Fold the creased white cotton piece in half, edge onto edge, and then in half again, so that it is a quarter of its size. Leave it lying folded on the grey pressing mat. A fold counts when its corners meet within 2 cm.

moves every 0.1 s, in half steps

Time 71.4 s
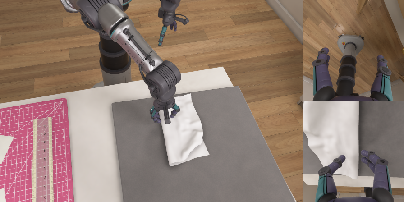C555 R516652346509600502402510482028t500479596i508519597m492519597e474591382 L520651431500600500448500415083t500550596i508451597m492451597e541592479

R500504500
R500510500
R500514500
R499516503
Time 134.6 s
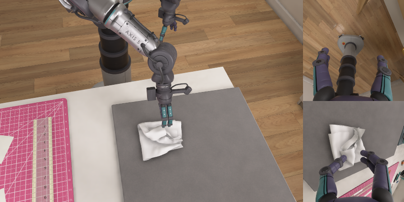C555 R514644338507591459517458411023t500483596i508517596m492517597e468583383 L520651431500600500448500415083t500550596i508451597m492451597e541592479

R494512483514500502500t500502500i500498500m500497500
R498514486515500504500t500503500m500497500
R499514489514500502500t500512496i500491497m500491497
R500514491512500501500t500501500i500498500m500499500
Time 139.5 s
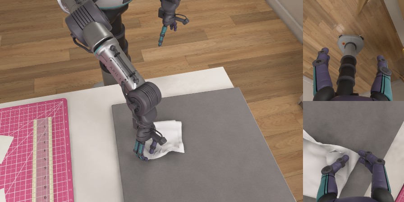C555 R503657320507593463427479435016t500486596i508514597m492514597e467597376 L520651431500600500448500415083t500550596i508451597m492451597e541592479

R493500499500510496500
hold
R497498499500502500500
R500498500
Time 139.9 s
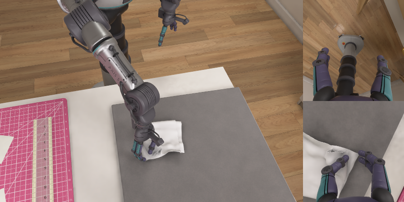C555 R502657320506593463424480438016t500486596i508514597m492514597e467597376 L520651431500600500448500415083t500550596i508451597m492451597e541592479

hold
hold
hold
R504500500504496503500
R510500502509492505500
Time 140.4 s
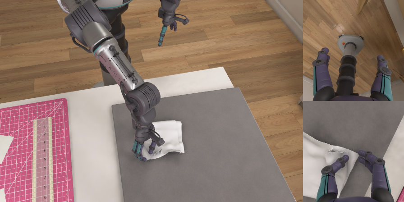C555 R503657320506593464425480437016t500486596i508514597m492514597e467598376 L520651431500600500448500415083t500550596i508451597m492451597e541592479

R515500504509490505500
R516500506507488506500
R517500508507488506500
R515500508507488506500
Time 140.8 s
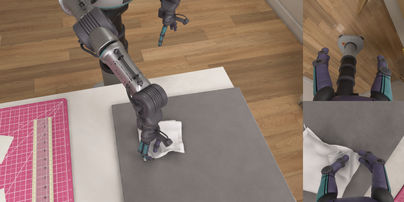C555 R506657321505595470432481429016t500486596i508514597m492514597e471603377 L520651431500600500448500415083t500550596i508451597m492451597e541592479

R516500510504486505500
R514500511504486503500
R511500508504488503500
R507498506502492504500
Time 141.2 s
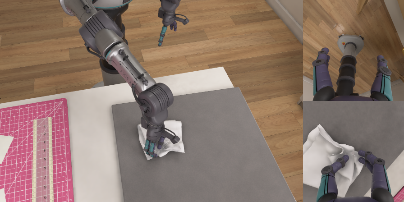C555 R509657323505596474440482422016t500486596i508514597m492514597e474606377 L520651431500600500448500415083t500550596i508451597m492451597e541592479

R504498505501496502500
R501500502
hold
hold
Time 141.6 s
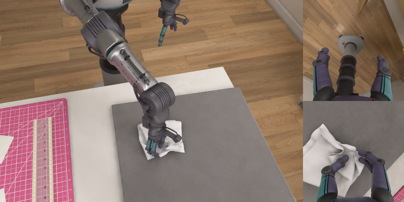C555 R510657324505597474441482421016t500486596i508514597m492514597e474606378 L520651431500600500448500415083t500550596i508451597m492451597e541592479

R495498498501506488500t500498500i500502500m500502500
R491498495504514476500t500494500i500505500m500505500
R489498494503518479500t500491500i500508500m500508500
R489500496502518486500t500489500i500511500m500511500
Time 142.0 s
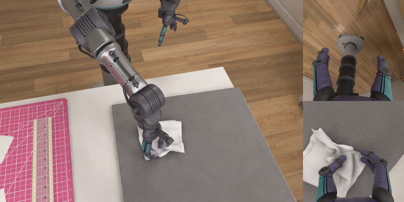C555 R508657323515596475432492428028t500479596i508519597m492519597e469602376 L520651431500600500448500415083t500550596i508451597m492451597e541592479

R489500496502518490500t500489500i500512500m500512500
R489500496501518493500t500490500i500510500m500510500
R490500498500516496500
R490500498499514498500
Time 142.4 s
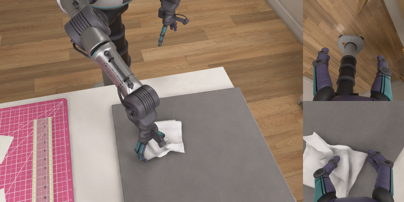C555 R506657322516595474422496437050t500469596i508530597m492530597e466600375 L520651431500600500448500415083t500550596i508451597m492451597e541592479

R492498497
R496498497500504500500m500501500
hold
hold
hold
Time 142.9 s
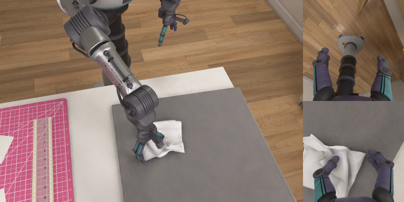C555 R505657322516595473420496439051t500468596i508531597m492531597e466600375 L520651431500600500448500415083t500550596i508451597m492451597e541592479

R499490503
R499482503
R501478502
R505478502
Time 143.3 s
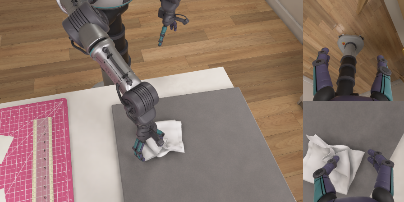C555 R505654322516595473421496439051t500468596i508531597m492531597e466598375 L520651431500600500448500415083t500550596i508451597m492451597e541592479

hold
R502496499
R500498500
hold
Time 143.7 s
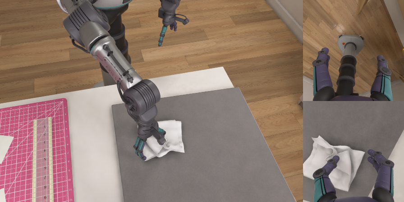C555 R506652322515595473421496439051t500468596i508531597m492531597e466598376 L520651431500600500448500415083t500550596i508451597m492451597e541592479

hold
R504496503502498499500t500502500i500499500m500499500
R507492506504498500500t500505500i500495500m500495500
R509492509505498502500t500509500i500492500m500492500
